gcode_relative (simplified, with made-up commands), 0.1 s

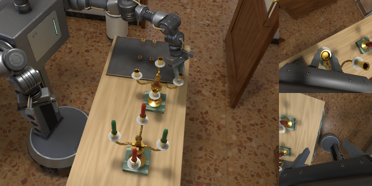R 360 -360 1240, 0 0 -100, -72 -70 0, 110. L 781 202 1111, 35 -18 -92, -43 -90 1, 30. Base. Camera 951 -783 2200, -23 57 -79, 91 41 4

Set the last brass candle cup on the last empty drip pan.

T2 G91 G1 X0.3 Y0.0 Z-4.7 A0.0 B0.0 C0.0 S18.7
